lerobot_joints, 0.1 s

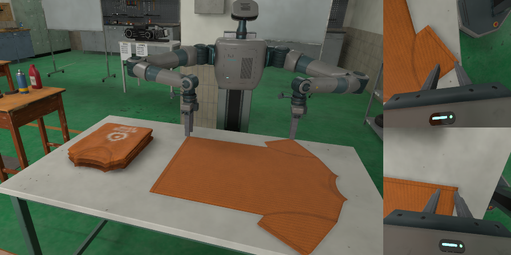R joints 84 52 -93 120 -97 85 -11, 514 -256 47, 0 0 -100, -98 17 0, 44. L joints 72 55 -79 126 80 -93 -30, 479 267 47, 0 0 -100, -98 17 0, 46. Torso joints 655. Base. Camera 1740 -118 627, -91 -9 -41, -11 99 1
{"right_j1.pos": 84.4, "right_j2.pos": 51.8, "right_j3.pos": -93.3, "right_j4.pos": 120.4, "right_j5.pos": -97.2, "right_j6.pos": 85.2, "right_j7.pos": -11.0, "right_grip.pos": 34, "left_j1.pos": 72.4, "left_j2.pos": 55.1, "left_j3.pos": -78.7, "left_j4.pos": 126.4, "left_j5.pos": 80.0, "left_j6.pos": -93.3, "left_j7.pos": -29.9, "left_grip.pos": 36, "t1.pos": 655.4, "forward.pos": 0.0, "left.pos": 0.0, "turn_left.pos": 0.0}

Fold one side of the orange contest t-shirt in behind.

{"right_j1.pos": 83.4, "right_j2.pos": 51.6, "right_j3.pos": -93.7, "right_j4.pos": 120.2, "right_j5.pos": -98.3, "right_j6.pos": 84.5, "right_j7.pos": -10.9, "right_grip.pos": 34, "left_j1.pos": 71.4, "left_j2.pos": 55.1, "left_j3.pos": -79.2, "left_j4.pos": 126.1, "left_j5.pos": 78.6, "left_j6.pos": -92.5, "left_j7.pos": -30.2, "left_grip.pos": 36, "t1.pos": 655.3, "forward.pos": 0.0, "left.pos": 0.0, "turn_left.pos": 0.0}
